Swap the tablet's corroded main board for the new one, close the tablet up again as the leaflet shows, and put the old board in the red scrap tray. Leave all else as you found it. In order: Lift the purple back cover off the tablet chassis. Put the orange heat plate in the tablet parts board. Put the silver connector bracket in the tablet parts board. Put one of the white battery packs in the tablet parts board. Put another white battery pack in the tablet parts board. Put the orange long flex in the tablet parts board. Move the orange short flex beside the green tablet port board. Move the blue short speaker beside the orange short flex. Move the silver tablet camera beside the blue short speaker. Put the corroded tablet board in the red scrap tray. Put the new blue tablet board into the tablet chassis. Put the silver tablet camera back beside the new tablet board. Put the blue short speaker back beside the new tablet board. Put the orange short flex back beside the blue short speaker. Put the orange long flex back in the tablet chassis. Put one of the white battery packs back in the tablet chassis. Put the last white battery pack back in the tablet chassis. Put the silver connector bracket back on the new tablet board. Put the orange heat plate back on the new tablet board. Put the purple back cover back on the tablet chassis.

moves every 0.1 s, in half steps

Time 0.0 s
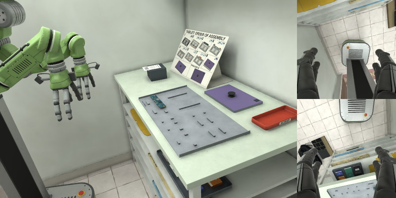C527 R413590434500600500495500600126t518426647i518574647m482574647r482426647e343555416 L408607508500600500505500400126t518574647i518426647m482426647r482574647e335567515

R498500501 L498500501
B501500497
B505500490
L499498498 B511500480
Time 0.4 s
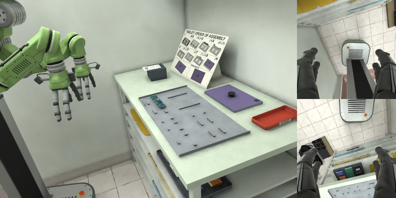C527 R413590432500600500497500600126t518426647i518574647m482574647r482426647e344555416 L409606507500600500503500400126t518574647i518426647m482426647r482574647e336567515

B517501469
B523501459
B527501450
L504502501 B532500442
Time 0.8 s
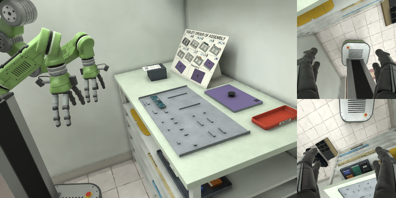C527 R418590422500600500509500600126t518426647i518574647m482574647r482426647e347555414 L424606496500600500491500400126t518574647i518426647m482426647r482574647e350567514

R501500497 B535500434
B539499427
B542499422
B544499419
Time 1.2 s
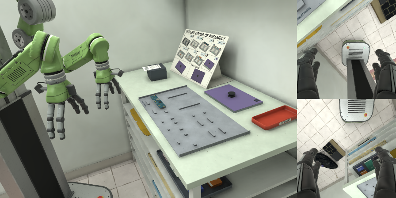C527 R423590402500600500530500595126t518426647i518574647m482574647r482426647e352555410 L444606474500600500470500405126t518574647i518426647m482426647r482574647e375567507

B545499417
B545499415
B546499415
B545499417
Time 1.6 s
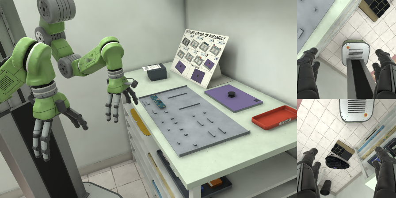C527 R425590379500600500552500585126t518426647i518574647m482574647r482426647e356555404 L462607443500600500448500415126t518574647i518426647m482426647r482574647e402567492

B543499420
B540499424
B538500429
B534500437
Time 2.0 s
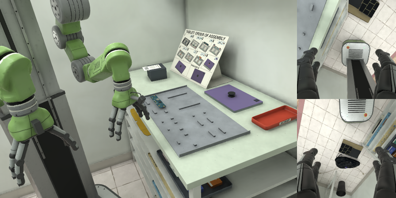C527 R420590359500600500569500572126t518426647i518574647m482574647r482426647e359555398 L471607414500600500431500428126t518574647i518426647m482426647r482574647e423567474

B530500445
B525500454
B520501462
B514501472
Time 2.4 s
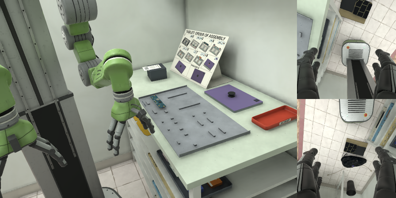C527 R416591347500600500578500563126t518426647i518574647m482574647r482426647e360555394 L473607395500600500422500437126t518574647i518426647m482426647r482574647e434567460

B509500483
hold
hold
hold
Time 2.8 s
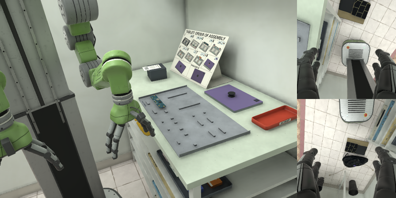C527 R415590346500600500579500561126t518426647i518574647m482574647r482426647e360555393 L473606393500600500421500439126t518574647i518426647m482426647r482574647e437567457

hold
hold
hold
hold
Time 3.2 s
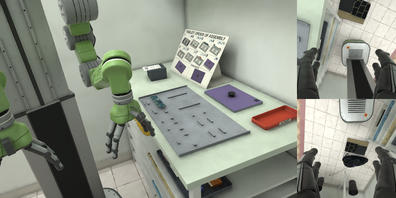C527 R415590346500600500579500562126t518426647i518574647m482574647r482426647e360555392 L473607393500600500421500439126t518574647i518426647m482426647r482574647e437567456

hold
hold
B501501500
B504510500
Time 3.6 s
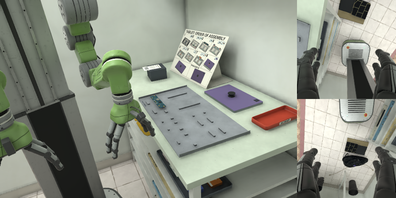C527 R415590346500600500579500562126t518426647i518574647m482574647r482426647e361555392 L473606393500600500421500439126t518574647i518426647m482426647r482574647e437567456

B510524501
B516539501
B519546502
B518545502
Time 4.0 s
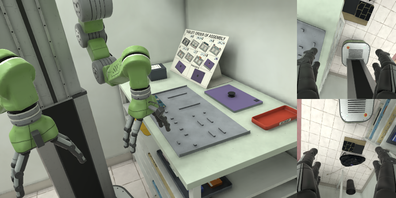C527 R432590351500600500579500562126t518426647i518574647m482574647r482426647e375555396 L490606398500600500421500438126t518574647i518426647m482426647r482574647e451567461

B515536501
B509522500
hold
hold
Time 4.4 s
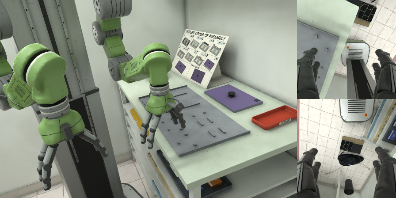C527 R441590353499600500579501562126t518426647i518574647m482574647r482426647e385555400 L499607400499600500421499438126t518574647i518426647m482426647r482574647e462567464

hold
hold
hold
hold
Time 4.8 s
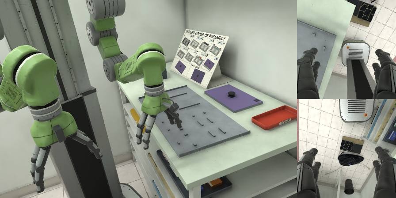C527 R439590353500600500579500562126t518426647i518574647m482574647r482426647e385555399 L497606400500600500421500438126t518574647i518426647m482426647r482574647e461567463

hold
hold
hold
hold
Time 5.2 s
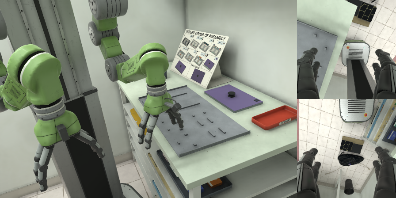C527 R440590353500600500579500562126t518426647i518574647m482574647r482426647e385555399 L498607400500600500421500438126t518574647i518426647m482426647r482574647e461567464

L501498502500498500500t500497500i500503500m500503500r500497500
L506500504500496500500t500492500i500509500m500509500r500491500
L513500506500494500500t500488500i500512500m500512500r500488500e500492500
L517500507500490500500t500489500i500511500m500511500r500489500
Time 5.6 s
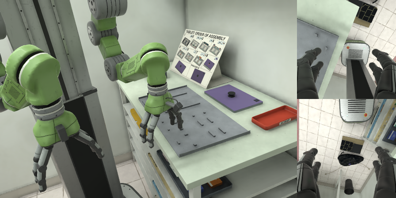C527 R440590353500600500579500562126t518426647i518574647m482574647r482426647e385555399 L499606401500600500423500436112t518564647i518436647m482436647r482564647e461567463

L522500509500486500500t500492500i500511500m500511500r500489500
L525500510500484500500t500494500i500511500m500511500r500489500
L533498514499480498500t500495500i500511500m500511500r500489500e502494495
L540500515499476498500t500495500i500511500m500511500r500489500
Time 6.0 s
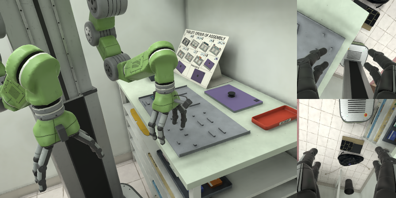C527 R440590353500600500579500562126t518426647i518574647m482574647r482426647e385555399 L505607403500600500432500426090t518556647i518449647m482449647r482551647e462566462

L545502518500472500500t500493500i500509500m500509500r500491500
L550502520500468500500t500492500i500504500m500504500r500496500
L555500523499466498500t500491500i500503500m500503500r500497500
L559500523501464497500t500500499i500506500m500506500r500494500e520512480
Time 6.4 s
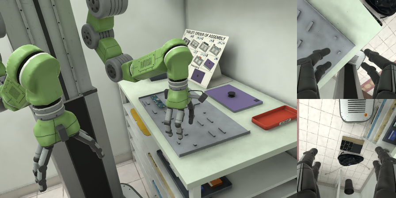C527 R440590353500600500579500562126t518426647i518574647m482574647r482426647e385555399 L516607407500600499451499413075t518546647i518456647m482456647r482544647e464566460

L563498522502462499500t500489499i500524496m500524496r500476496
L565498521500460500500t500499500i500501500m500501500r500499500e529494479
L564498524499460498500t500494500i500502500m500502500r500498500
L561500529499460498500t500502500i500488501m500488501r500512501
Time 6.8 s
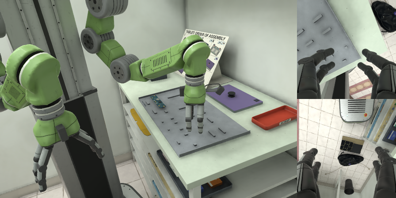C527 R440590353500600500579500562126t518426647i518574647m482574647r482426647e385555399 L529607411499600499478499403062t518542647i518464646m482464646r482536646e470566455

L560502531501460497500
L561500533501460497500t500501500
L560502536500460500500
L556502537500460500500
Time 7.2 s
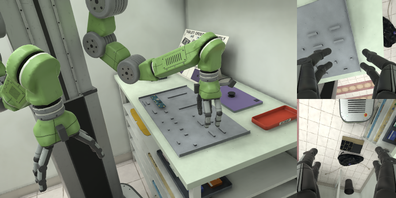C527 R440590353500600500579500562126t518426647i518574647m482574647r482426647e385555399 L542608418499600499507499400069t518543646i518458646m482458646r482542646e477567453

L553500540501460497500
L550500544501462497500
L551498547499462498500
L549500548499460498500
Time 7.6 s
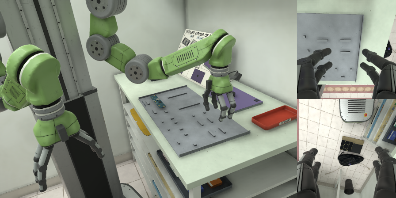C527 R440590353500600500579500562126t518426647i518574647m482574647r482426647e385555399 L553608427500600499534499406069t518543646i518458646m482458646r482542646e483567452

L546502551501460497500
L541504555502460499500
L538506559502460499500
L534506558500460500500
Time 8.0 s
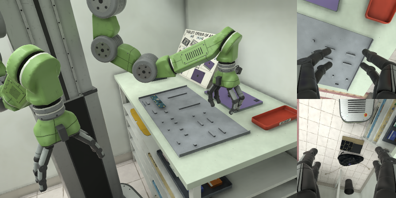C527 R440590353500600500579500562126t518426647i518574647m482574647r482426647e385555399 L562609438500600500560500420069t518543646i518458646m482458646r482542646e490567454

L531504561499462498500
L529502562501462497500
L529504564502460499500
L529506562502460499500
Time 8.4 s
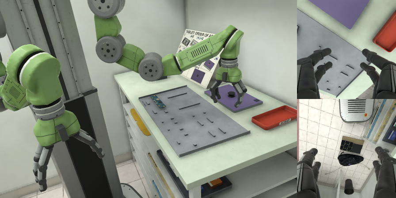C527 R440590353500600500579500562126t518426647i518574647m482574647r482426647e385555399 L569611451500600500580500440069t518543646i518458646m482458646r482542646e495568457

L531506561500460500500
L531504561499460498500
L529504564501460497500
L528504564502460499500
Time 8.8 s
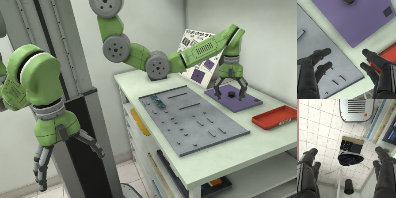C527 R440590353500600500579500562126t518426647i518574647m482574647r482426647e385555399 L576612463500600500594500465069t518543646i518458646m482458646r482543646e500568461

L528502564502462499500
L528502564502462499500
L527504563502462499500
L527502558499462498500
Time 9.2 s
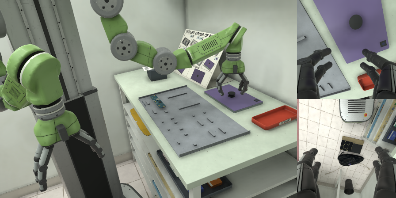C527 R440590353500600500579500562126t518426647i518574647m482574647r482426647e385555399 L582614476499600500600501492069t518543646i518458646m482458646r482543646e507566466

L526502554499464498500
L523502551501466497500
L519502546502470499500
L517500541502474499500
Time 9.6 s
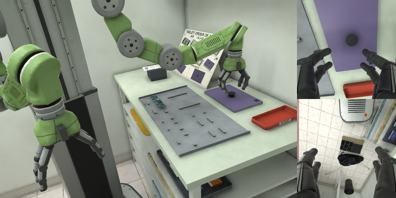C527 R440590353500600500579500562126t518426647i518574647m482574647r482426647e385555399 L588614486499600500599501516069t518543646i518458646m482457646r482543646e513564471

L512500534501478497500
L509500531501482497500
L507500525499484498500
L509500518500488500500
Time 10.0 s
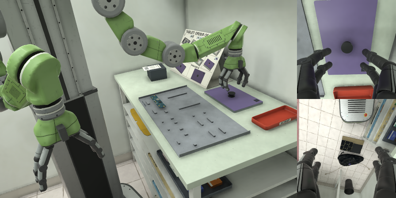C527 R440590353500600500579500562126t518426647i518574647m482574647r482426647e385555399 L590615492500600500596500528069t518543646i518458646m482457646r482543646e516562474

L504500511500492500500
L501498508
L497498503500498500500
L498498501
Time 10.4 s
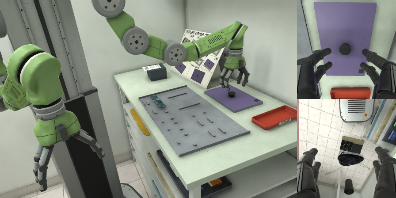C527 R440590353500600500579500562126t518426647i518574647m482574647r482426647e385555399 L591615494500600500595500531069t518543646i518458646m482457646r482543646e517561475

hold
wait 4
L496494501
hold
hold
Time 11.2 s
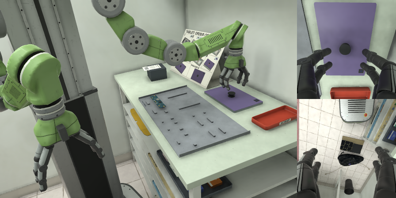C527 R440590353500600500579500562126t518426647i518574647m482574647r482426647e385555399 L591615494500600500595500531069t518543646i518458646m482457646r482543646e517561475

hold
L494506502t500497500i500503500m500503500r500497500
L491512505t500491500i500509500m500509500r500491500
L489520506t500496500i500506500m500506500r500494500
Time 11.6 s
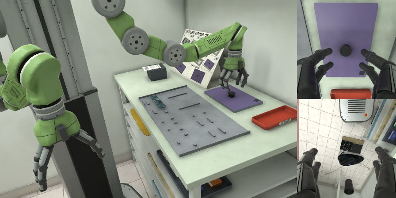C527 R440590353500600500579500562126t518426647i518574647m482574647r482426647e385555399 L590617494500600500595500531059t518538647i518462646m482462646r482538646e517562475

L491522505t500485497i500522496m500522496r500478496
L491526505t500497500i500503500m500503500r500497500
L495526504t500493499i500509499m500509499r500491499
L496524501t500502502i500495502m500495502r500505502
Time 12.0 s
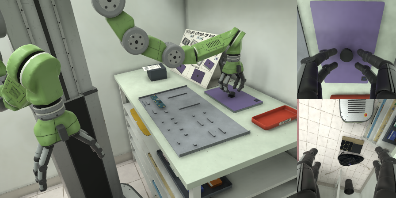C527 R440590353500600500579500562126t518426647i518574647m482574647r482426647e385555399 L590622495500600500595500531042t518530646i518472645m482472645r482528645e516563475

L497516499t500501501
L497508499
hold
Li500499500m500499500r500501500
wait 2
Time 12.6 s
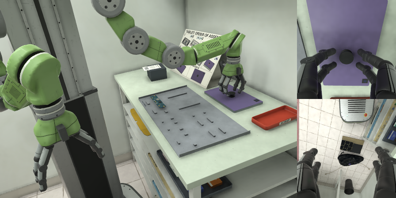C527 R440590353500600500579500562126t518426647i518574647m482574647r482426647e385555399 L589624495500600500595500531047t518532647i518468647m482468647r482532647e515564475

L496502499
L496504499
L496506501
L498504501
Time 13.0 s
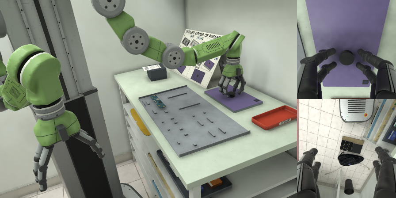C527 R440590353500600500579500562126t518426647i518574647m482574647r482426647e385555399 L589626495500600500595500531047t518532647i518468647m482468647r482532647e515564475

L498504501
L497504499
hold
hold
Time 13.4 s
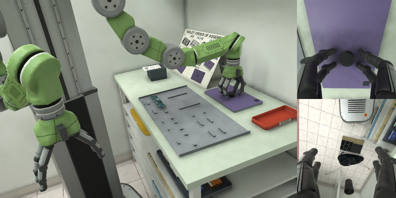C527 R440590353500600500579500562126t518426647i518574647m482574647r482426647e385555399 L589627495500600500595500531047t518532647i518468647m482468647r482532647e515564475

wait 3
L498500501t500495500i500505500m500505500r500495500
L500500500
L500500500t500495500i500505500m500505500r500495500
Lt500495500i500505500m500505500r500495500
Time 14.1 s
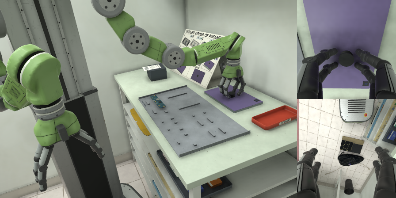C527 R440590353500600500579500562126t518426647i518574647m482574647r482426647e385555399 L590627495500600500595500531038t518527647i518473647m482473647r482527647e515564475

Lt500495500i500505500m500505500r500495500
Lt500495500i500505500m500505500r500495500
Lt500495500i500505500m500505500r500495500
Lt500495500i500505500m500505500r500495500
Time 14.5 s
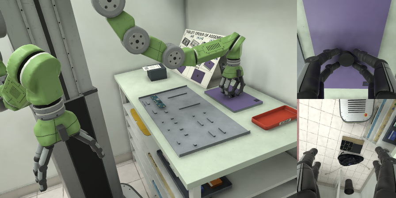C527 R440590353500600500579500562126t518426647i518574647m482574647r482426647e385555399 L590627495500600500595500531027t518521647i518478647m482478647r482522647e515564475

Lt500495500i500505500m500505500r500495500
Lt500495500i500505500m500505500r500495500
Lt500495500i500505500m500505500r500495500
Lt500495500i500505500m500505500r500495500
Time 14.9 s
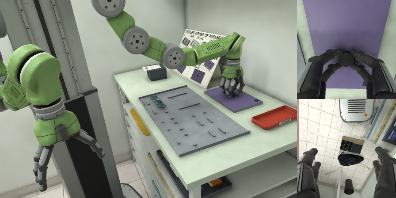C527 R440590353500600500579500562126t518426647i518574647m482574647r482426647e385555399 L590627495500600500595500531016t518515647i518484647m482483647r482516647e515564475

Lt500500499i500505500m500500499r500495500
Lt500495498i500507497m500507497r500493497
Lt500487494i500518491m500519491r500482491
Lt500479490i500528484m500530485r500472484
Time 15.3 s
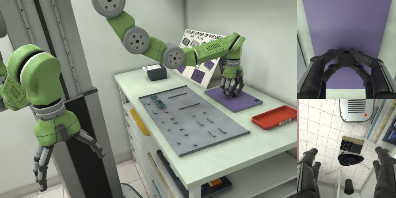C527 R440590353500600500579500562126t518426647i518574647m482574647r482426647e385555399 L590627495500600500595500531009t519512646i518488646m482486646r482512646e515564475

Lt500479489i500529483m500530483r500471483
Li500527485m500527485r500474485
hold
hold
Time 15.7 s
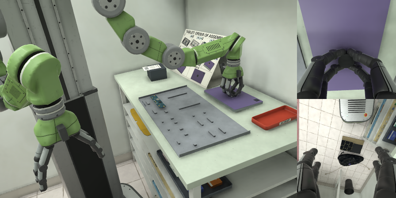C527 R440590353500600500579500562126t518426647i518574647m482574647r482426647e385555399 L590627495500600500595500531001t520508644i518491644m482491644r482508644e515565475

hold
hold
L497492499
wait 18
L498492501
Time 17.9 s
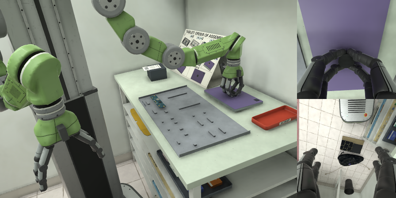C527 R440590353500600500579500562126t518426647i518574647m482574647r482426647e385555399 L590627495500600500595500531001t520508644i518492644m482492644r482509644e515564475

L496490501
L496488501
hold
L497490499
